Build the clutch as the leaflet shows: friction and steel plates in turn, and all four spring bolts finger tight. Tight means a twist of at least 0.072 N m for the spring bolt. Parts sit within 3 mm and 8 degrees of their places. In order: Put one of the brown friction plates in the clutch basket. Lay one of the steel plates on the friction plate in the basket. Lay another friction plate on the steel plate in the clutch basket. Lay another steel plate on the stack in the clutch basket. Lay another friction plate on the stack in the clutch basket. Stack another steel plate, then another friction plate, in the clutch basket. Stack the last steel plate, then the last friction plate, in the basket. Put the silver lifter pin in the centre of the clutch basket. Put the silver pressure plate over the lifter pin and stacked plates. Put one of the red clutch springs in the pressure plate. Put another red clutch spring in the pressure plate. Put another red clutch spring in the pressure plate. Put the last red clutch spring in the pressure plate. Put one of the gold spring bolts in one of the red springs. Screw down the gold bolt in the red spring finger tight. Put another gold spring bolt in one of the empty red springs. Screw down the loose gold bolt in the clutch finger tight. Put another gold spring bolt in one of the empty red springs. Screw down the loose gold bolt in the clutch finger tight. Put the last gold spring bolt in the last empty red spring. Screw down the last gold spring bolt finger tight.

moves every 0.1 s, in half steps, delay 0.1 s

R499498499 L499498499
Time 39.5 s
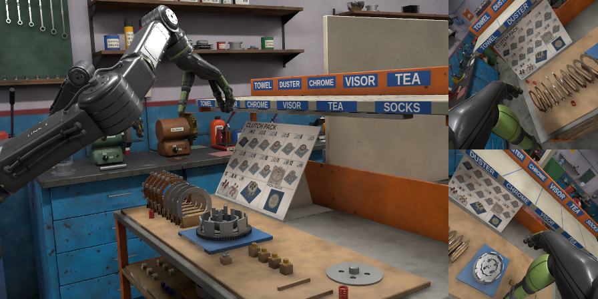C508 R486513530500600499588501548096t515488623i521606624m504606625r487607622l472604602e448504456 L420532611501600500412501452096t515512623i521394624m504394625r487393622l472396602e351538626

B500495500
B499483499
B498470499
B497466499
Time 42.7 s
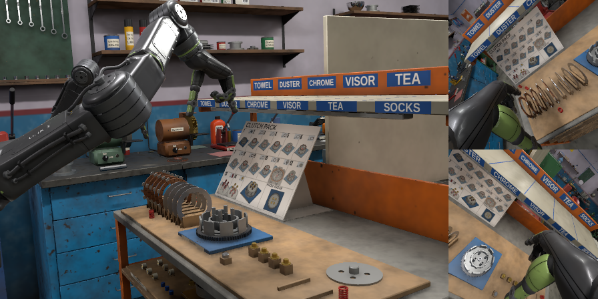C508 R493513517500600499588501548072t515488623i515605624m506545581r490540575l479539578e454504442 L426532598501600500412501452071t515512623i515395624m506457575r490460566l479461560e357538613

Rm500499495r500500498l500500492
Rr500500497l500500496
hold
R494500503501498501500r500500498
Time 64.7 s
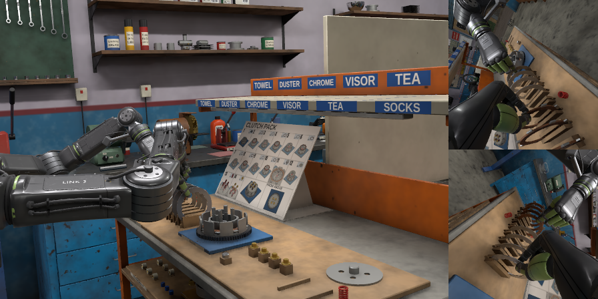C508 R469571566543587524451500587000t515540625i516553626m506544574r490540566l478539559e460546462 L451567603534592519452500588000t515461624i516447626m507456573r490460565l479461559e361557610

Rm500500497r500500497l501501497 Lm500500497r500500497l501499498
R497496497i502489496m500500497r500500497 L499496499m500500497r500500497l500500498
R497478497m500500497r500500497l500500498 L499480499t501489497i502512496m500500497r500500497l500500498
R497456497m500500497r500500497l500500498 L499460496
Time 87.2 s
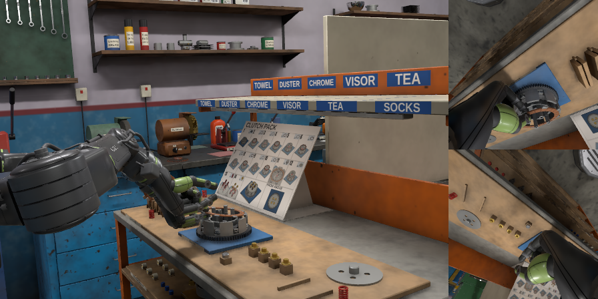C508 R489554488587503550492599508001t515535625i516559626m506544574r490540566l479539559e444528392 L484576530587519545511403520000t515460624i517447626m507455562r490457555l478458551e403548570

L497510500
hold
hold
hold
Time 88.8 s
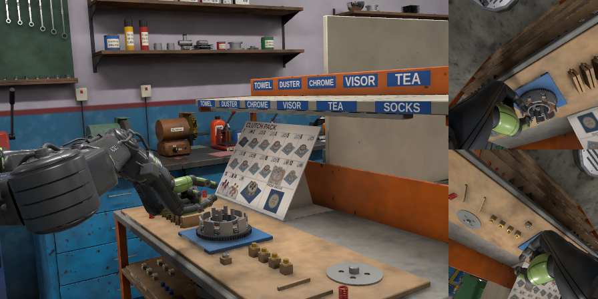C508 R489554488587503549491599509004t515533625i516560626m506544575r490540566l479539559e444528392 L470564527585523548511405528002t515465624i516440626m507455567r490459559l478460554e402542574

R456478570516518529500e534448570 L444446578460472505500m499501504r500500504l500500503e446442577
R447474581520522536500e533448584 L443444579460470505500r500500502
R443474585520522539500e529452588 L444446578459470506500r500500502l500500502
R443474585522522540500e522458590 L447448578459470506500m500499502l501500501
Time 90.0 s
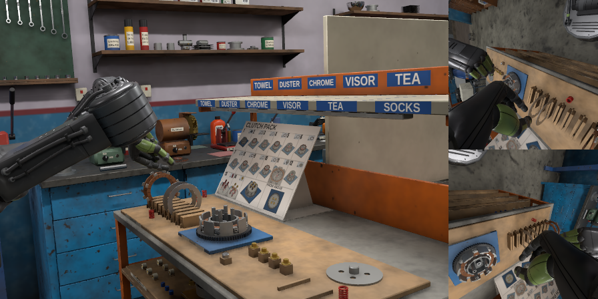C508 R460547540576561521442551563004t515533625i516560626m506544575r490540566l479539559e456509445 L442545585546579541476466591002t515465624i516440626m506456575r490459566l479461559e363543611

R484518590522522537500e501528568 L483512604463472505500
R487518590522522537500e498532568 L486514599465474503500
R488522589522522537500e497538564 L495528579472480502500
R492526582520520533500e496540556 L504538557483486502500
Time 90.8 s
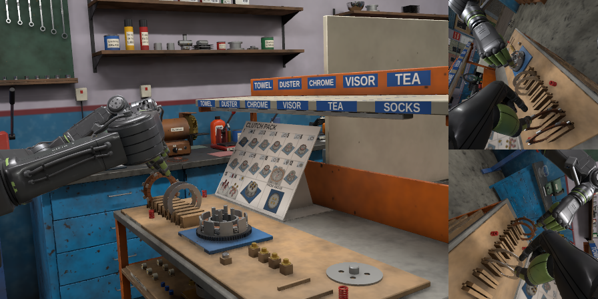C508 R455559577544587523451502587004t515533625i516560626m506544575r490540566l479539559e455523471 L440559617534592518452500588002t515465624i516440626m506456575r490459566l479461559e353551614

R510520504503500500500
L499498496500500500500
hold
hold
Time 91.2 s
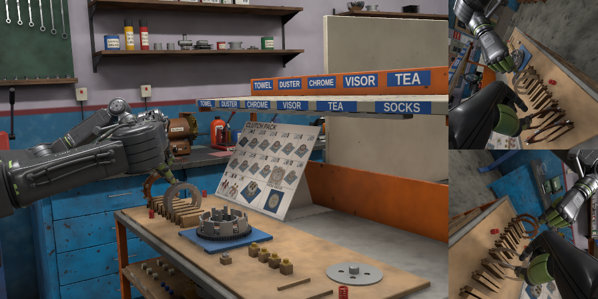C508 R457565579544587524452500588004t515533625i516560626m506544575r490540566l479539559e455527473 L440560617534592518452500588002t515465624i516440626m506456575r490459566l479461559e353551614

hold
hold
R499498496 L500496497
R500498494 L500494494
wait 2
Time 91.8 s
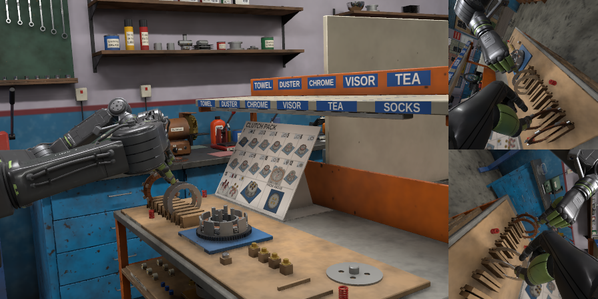C508 R458565579544587524452500588004t515533625i516560626m506544575r490540566l479539559e455527472 L440560617534592518452500588002t515465624i516440626m506456575r490459566l479461559e353551614

hold
R506512500 L503512500
R513524505 L508526503
R514528506 L511532503501502499500
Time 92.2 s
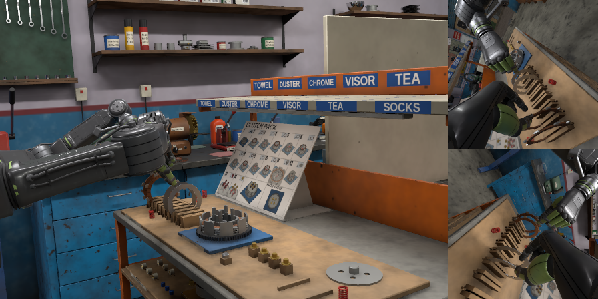C508 R459568580544587524452500588004t515533625i516560626m506544575r490540566l479539559e455529473 L441563618534592518452500588002t515465624i516440626m506456575r490459566l479461559e354552613

R513524505501498501500 L510528502
R506514500 L506514500
hold
R499496496 L497498497
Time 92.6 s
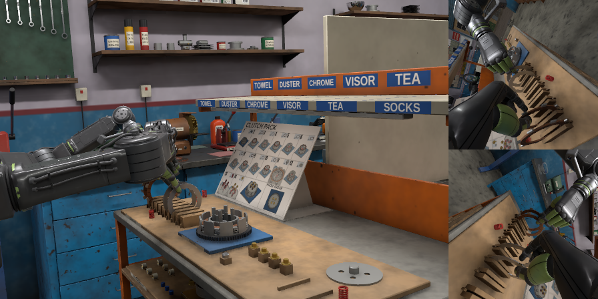C508 R461571581543587525451499587004t515533625i516560626m506544575r490540566l479539559e456531474 L443567618534592519453500588002t515465624i516440626m506456575r490459566l479461559e354554613

hold
hold
hold
Rt500507499i500495500 Lt500496500i501507499
hold
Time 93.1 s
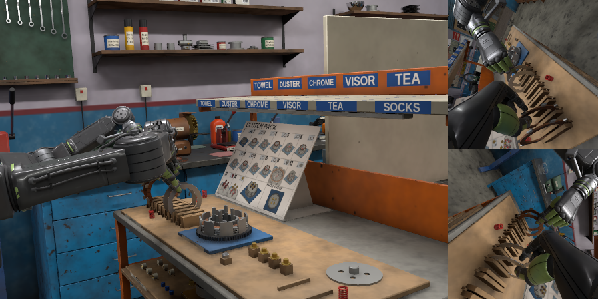C508 R461571581543587525451499587003t515534625i516560626m506544575r490540566l479539559e456531473 L443567618534592519453500588002t515465624i516441626m506456575r490459566l479461559e354554613

Rt500506500i501494500 Lt500496500i500506500
Rt500504500i501494500 Lt500496500i500504500
Lt500498499i500503498m500500499
Rt501504498i501495498m500500499 Lt500494498i501507497m500500497r500500498l500500498
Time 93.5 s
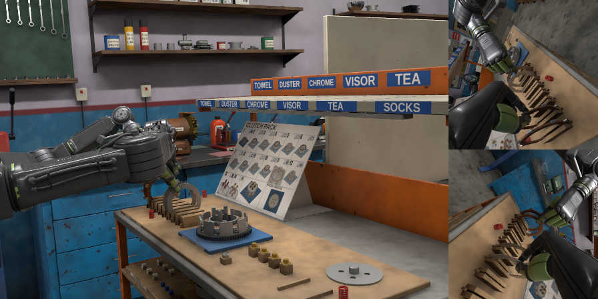C508 R461571581543587525451499587000t515540625i516554626m506544574r490540566l479539559e456531473 L443567618534592519453500588000t515462625i516446626m506456575r490459566l479461559e354554613

R500488497t501509496i501491496m500500497r500500497l501501498 L500486497t501490496i502510495r500500497
R500468497t501512495i501489495 L500466497m500500497r500500497l501500497
R496448496i502490496m500500497r500500497l501500497 L496450496t501490496i502510496m500500497r500500497
R493442493m500500497r500500497l500500498e493468504 L494442494t501490497m500500497r500500497l501499498
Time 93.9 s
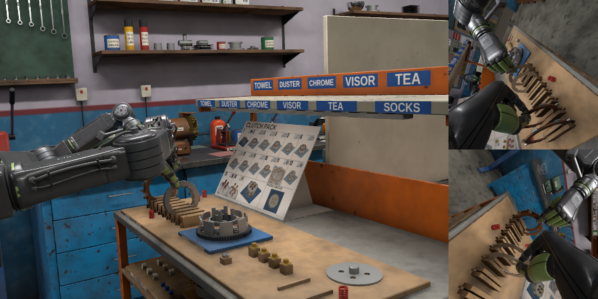C508 R461567581543587525451499587000t515541624i516553625m506544572r490540563l479540558e455530474 L443563618534592519453500588000t515461624i517447625m506456571r490459563l479461557e355553613

R485436490m500500497r500500497l500500498e492460500 L486436488m500500497r500500497l500500498
R472426482t501510497m500500497r500500497l500500498 L471428481m500500497r500500497l500500498
R465422469497496494500 L462422472506504500500
R466426458493490484500m500500497r500501497l500501498 L464422460514510498500t501491497m500500497r500499497l500499498
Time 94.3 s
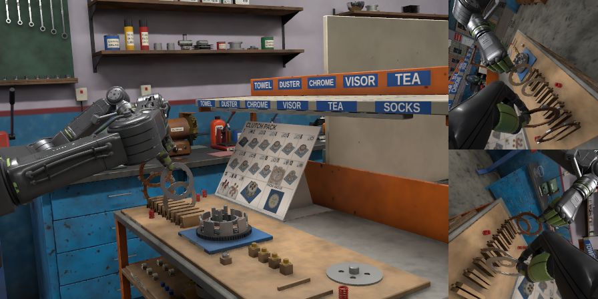C508 R457552578543587525451500587000t515541624i517553625m506544568r490540560l479540555e454522472 L438548616535592519453500588000t515460624i517447625m506456567r490460559l479460554e355547613

R484450449485482470500 L481442449527520496500
R513490444478476457500m500500497l500501498 L506476442541530497500m500500497l500499498
R531518443474472450500t502510496m500500497r499501498l500501498 L524502438552536497500e527484491
R537528443472470447500 L530512438554538496500m500499498r500499499l500499499e524490491
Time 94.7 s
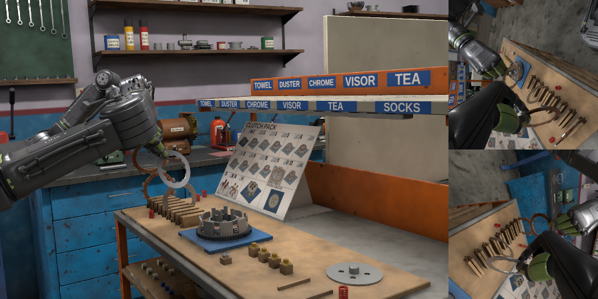C508 R458546566564573523440530575000t515541624i517553625m506544564r490541557l478541552e454513465 L438539604543582538472472592000t515460624i517447625m506456563r490459557l478459552e358540612

R534528443472470447500e502482470 L527512441552540494500e524494491
R531528443472470447500m500501499r500502499 L525514443552540494500
R532526441473470446500 L525512443552538494500
R535530441474470447500 L525514443552538494500
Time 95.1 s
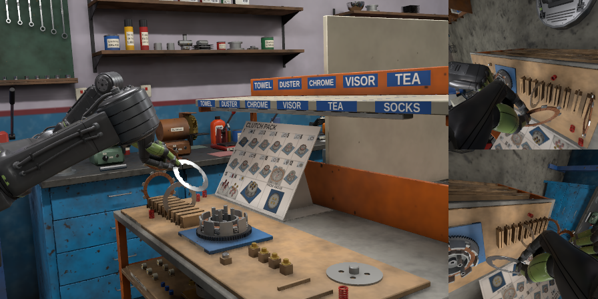C508 R466552554584547527446567550000t515541624i517553625m506545562r490543556l478541551e455510458 L445542592560561552496437578000t515460624i517447625m506455562r490458556l478458551e364539610

R538528441473470448500 L527514444554540496500
R537528440472470447500 L527514447554538496500
R538530439473470446500e502496456 L527514447552538494500
R540530440474470447500 L525514448552540494500
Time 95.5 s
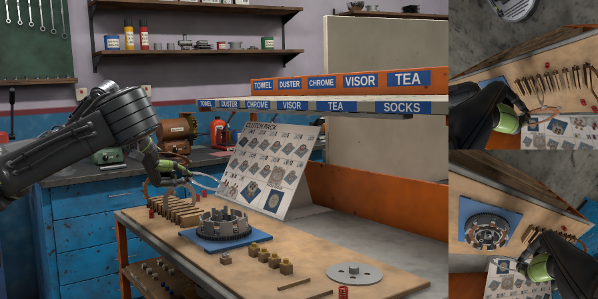C508 R475558541589518542471593523000t515541624i517553625m506545562r490543556l478541551e456510448 L452544580578536552511411544000t515460624i517447625m506455562r490458556l478458551e371538607

R537536446477474456500 L522512454547534494500
R529546458484482469500 L516508465535526497500
R523550472491490481500 L509504478523518498500
R515546483 L503500492
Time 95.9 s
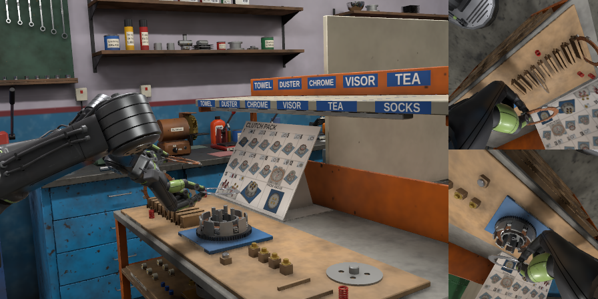C508 R482567532584501554493599508000t515541624i517553625m506545562r490543556l478541551e458514440 L457546572588520543515402514000t515460624i517447625m506455562r490458556l478458551e374538604

R507534490499500499500
R502514496
hold
hold
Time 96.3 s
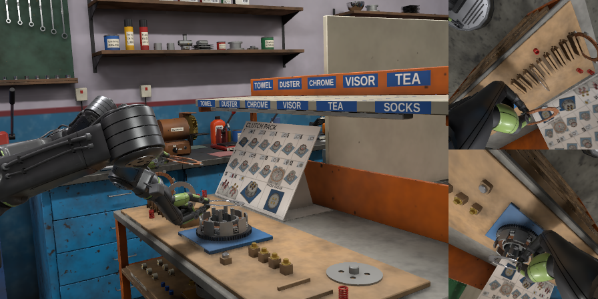C508 R484572531584501554494600507000t515541624i517553625m506545562r490543556l478541551e459517440 L457546572589519542514402514000t515460624i517447625m506455562r490458556l478458551e374538604

hold
hold
R499496501 L496500501
hold
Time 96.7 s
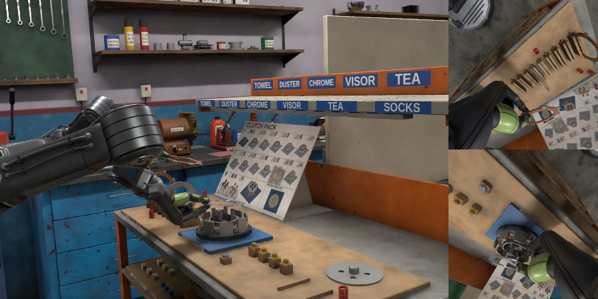C508 R484572531584501554494600507000t515541624i517553625m506545562r490543556l478541551e459517440 L456546572589519542515402514000t515460624i517447625m506455562r490458556l478458551e374538604

L497498500501500499500
R497498500
hold
R499500499t503510496
R499510499506498506500
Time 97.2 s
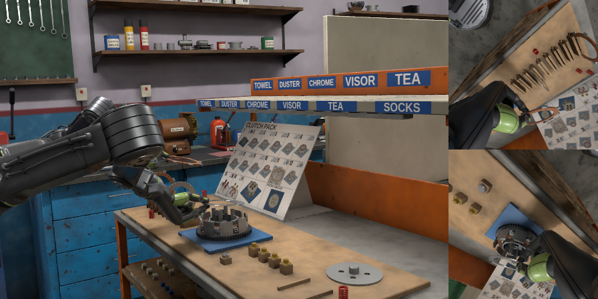C508 R483572532584501554494600507000t515541624i517553625m506545562r490543556l478541551e459517440 L456546572589519542514402514000t515460624i517447625m506455562r490458556l478458551e374538605

R497522497510496513500
R499526496507496510500
R499524499501498504500 Lt502491497r499499499
R499522499
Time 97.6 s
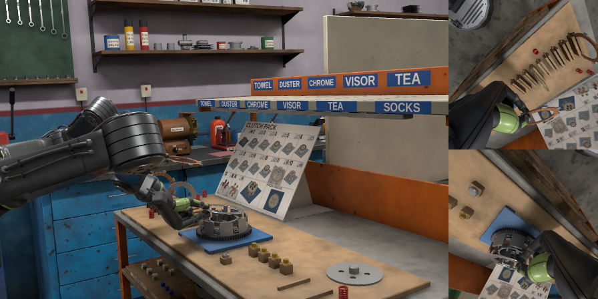C508 R483577531583504556487598512000t516541624i517553625m506545562r490543556l478541551e460521438 L456546572589519542514402514000t515460624i517447625m506455562r490458556l478458551e374538605

R497516500500500500500
R499508499
R499502499
hold
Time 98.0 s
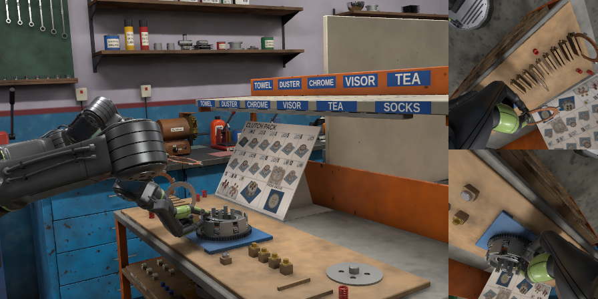C508 R483580532583505556487598511000t516541624i517552625m506545562r490543556l478541551e461523438 L456546572589519542514402514000t515460624i517447625m506455562r490457556l478458551e374538605

hold
hold
hold
R499496499t502509497i500493497
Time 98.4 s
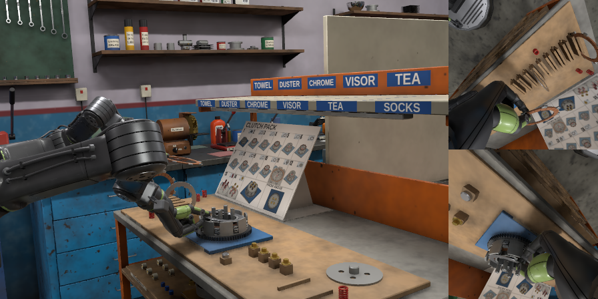C508 R483580532583505556486598511000t516540624i517552625m506545562r490543556l478541551e461523438 L456546572589519542514402514000t515460624i517447625m506455562r490457556l478458551e374538605

R496494498t501503499i500498499
R493492496t500499500i500501500
R489492494t500497500i500503500
R479492490i500502500
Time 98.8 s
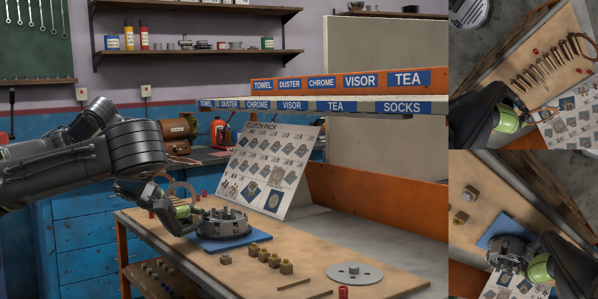C508 R483579531583505556486598511000t516539624i517554625m506545562r490543556l478541551e461523438 L457546572589519542514402514000t515460624i517447625m506455562r490457556l478458551e374538605

R471490487t500498500 L499498496
R471480484t500499500 L510502479
R471464481i500501500m500500502r500499501l500499501 L524510461499500499500
R478442471501500499500i500502500r500499502l500499504e485462470 L534516440497500497500
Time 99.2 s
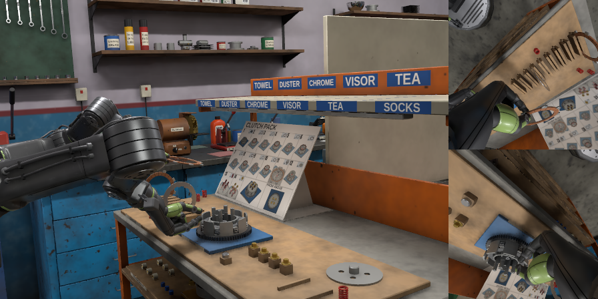C508 R478577529583505556487598511000t515537624i517556625m506545562r490543556l478541551e460521436 L457546571589519542514402514000t515460624i517447625m506455562r490457556l478458551e376538603

R484430457t500499500i499502500m500499507r500498506l500499503 L541520427497498494500
R504440435m500497506r500499504l501499506 L544520422497498494500
R527458419m500499506r500499506 L544520422497500494500
R537468412m500500505r500499505l501499504 L546522423497500494500
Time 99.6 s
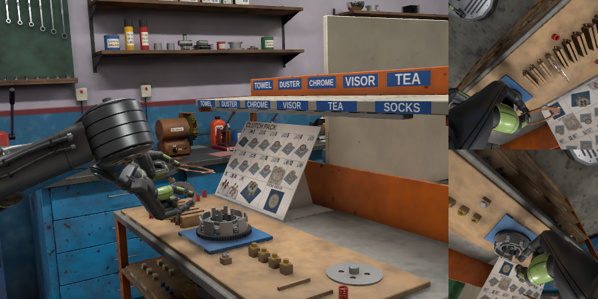C508 R475564519583504556487598512000t515536624i516558625m506543569r490541561l478540555e456514424 L467551556589517543511402516000t515460624i517447625m506455562r490457556l478458551e388539594

R539470410r500499503 L546522423496500496500
R537470412r500500502 L543526429496502496500
R534470417m500500501e448530408 L538530436497502494500
R527474433e455528430 L529536453497500494500
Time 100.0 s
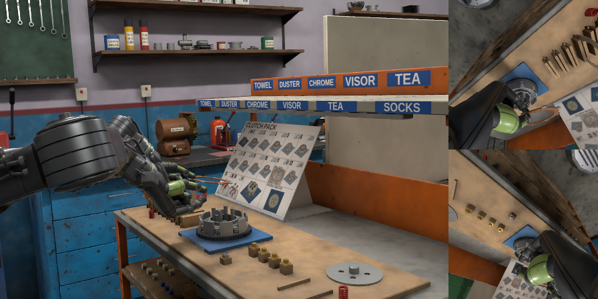C508 R485557497583504556487598512000t515536624i516558625m506543574r490540565l479539559e444521394 L479557537589515542507402519000t515460624i517447625m506455562r490457556l478458551e400542577

R520480451e467524454 L521540469
R510490476 L515542483
R502494496500500500500 L507536490
R499498501 L503522497
